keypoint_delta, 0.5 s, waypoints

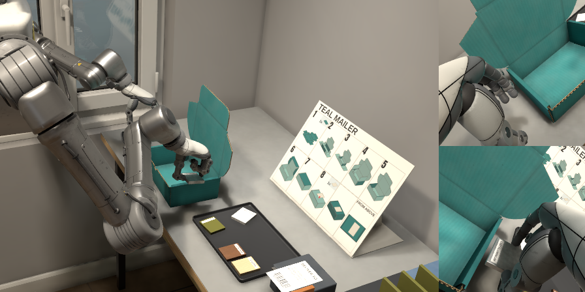R -8 917 1417, 2 100 1, 91 -2 42, 26, tips 15 22 122, 17 80 124, 7 49 68, -11 47 61. L -178 912 1689, 3 98 -17, -99 0 -17, 53, tips 13 -16 134, 25 -85 136, 6 -86 135, -11 -86 131. Base. Camera 1775, 4 50 87, 100 -8 0

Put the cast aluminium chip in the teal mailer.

R479535589513499506485500493t501510498i502488496m500500500r500500500 L501501501503500501495500499t500499500i500500500m500501500r500500500 B500500500
